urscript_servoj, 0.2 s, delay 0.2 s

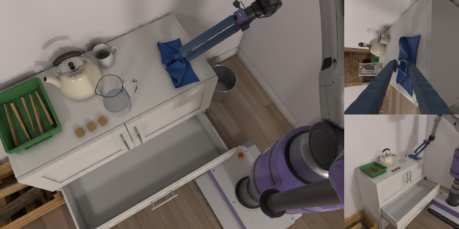R joints 23 60 105 69 65 -74, 706 86 913, 15 86 -49, -8 -48 -87, 34. Torso joints 255. Camera 94 528 2021, 32 -19 -93, -50 -87 1
servoj([0.4088, 1.0442, 1.8383, 1.2051, 1.1357, -1.2952])
rq_move(210)
set_torso([0.255])

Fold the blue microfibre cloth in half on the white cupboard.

servoj([0.4445, 0.9659, 1.8477, 1.1146, 1.1014, -1.2182])
